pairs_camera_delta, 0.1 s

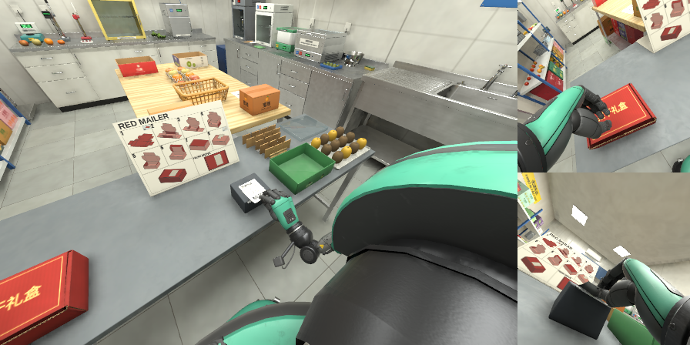R 16 93 612, -55 -28 79, -19 -88 -44, 0, tips 15 43 124, 20 53 125, 4 53 125, -12 49 121, -27 50 109. L -539 253 273, 12 64 76, 58 57 -58, 8, tips 15 -35 125, 21 -58 125, 4 -58 125, -13 -59 122, -27 -61 110. Base. Head -36 42. Camera 592, 3 -71 -70

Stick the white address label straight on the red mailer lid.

R: position x=+2 y=-11 z=-13 rotation rx=+0.0 ry=-0.1 rz=+0.1 thumb thumb_x=+2 thumb_y=+18 thumb_z=-8 index index_x=-1 index_y=-11 index_z=-4 middle middle_x=+0 middle_y=-4 middle_z=-2 ring ring_x=+0 ring_y=-1 ring_z=-1 little little_x=+0 little_y=+0 little_z=+0 | L: position x=+0 y=+0 z=+0 grip=-1 index index_x=+0 index_y=+1 index_z=+0 middle middle_x=+0 middle_y=+0 middle_z=+0 | base forward=+0 left=+0 turn_left=+0.0
